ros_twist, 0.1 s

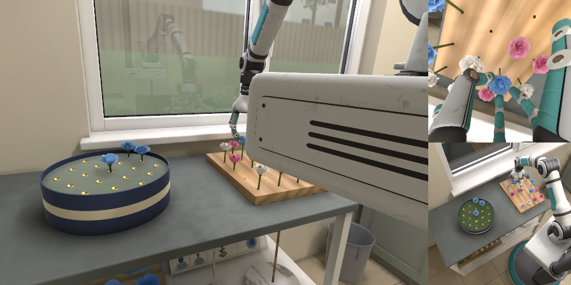R 629 -254 124, 4 2 -100, 61 79 4, 39, tips 0 -27 148, 113 -36 129, 16 23 148, -17 22 147, -112 -36 130. Base. Camera 8 370 347, 76 -59 -28, -61 -79 3

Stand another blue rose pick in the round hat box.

twist: {linear: {x: 0.000, y: 0.000, z: 0.000}, angular: {x: 0.00, y: 0.00, z: 0.00}}
gripper: {position: 0.023}
thumb: {thumb_x: 0.000, thumb_y: 0.028, thumb_z: -0.012}
index: {index_x: -0.025, index_y: 0.005, index_z: 0.020}
middle: {middle_x: -0.017, middle_y: -0.026, middle_z: -0.018}
ring: {ring_x: 0.015, ring_y: -0.014, ring_z: -0.011}
little: {little_x: 0.031, little_y: 0.010, little_z: 0.025}
cmd_vel: {linear: {x: 0.000, y: 0.000}, angular: {z: 0.00}}
